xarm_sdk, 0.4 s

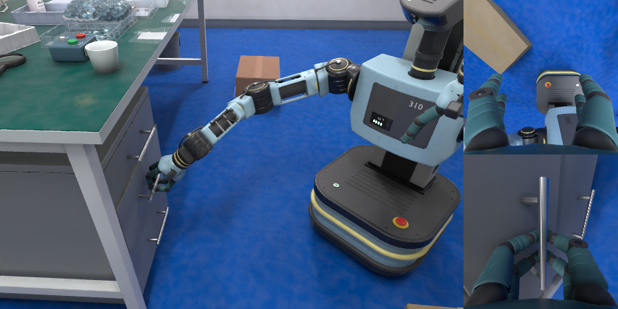R 690 -463 362, 50 -50 -71, -50 50 -71, 0, tips 19 -1 127, 19 6 130, -19 6 130, -19 -1 127. L 387 181 699, 0 0 -100, 0 -100 0, 112, tips 19 66 131, 19 -66 131, -19 -66 131, -19 66 131. Camera 1016 280 1059, -53 -59 -60, -74 67 0
right.set_servo_cartesian([690.4, -462.6, 361.8, -135.2, 0.0, -135.2])
right.set_gripper_position(0)
right.move_thumb(18.5, -1.3, 126.8)
right.move_index(18.6, 6.3, 129.7)
right.move_middle(-18.6, 6.2, 129.7)
right.move_ring(-18.6, -1.4, 126.7)
left.set_servo_cartesian([387.2, 181.1, 699.5, -179.8, 0.2, 0.0])
left.set_gripper_position(850)
left.move_thumb(18.6, 66.1, 131.0)
left.move_index(18.6, -66.1, 131.1)
left.move_middle(-18.6, -66.1, 131.0)
left.move_ring(-18.6, 66.1, 131.0)

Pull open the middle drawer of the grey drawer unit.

right.set_servo_cartesian([682.7, -454.0, 367.6, -135.2, 0.0, -135.2])
right.move_thumb(18.5, 12.2, 118.1)
right.move_index(18.6, -23.5, 108.1)
right.move_middle(-18.6, -24.0, 107.8)
right.move_ring(-18.6, 22.1, 110.0)
left.set_servo_cartesian([386.2, 181.9, 699.6, -179.9, 0.1, 0.0])
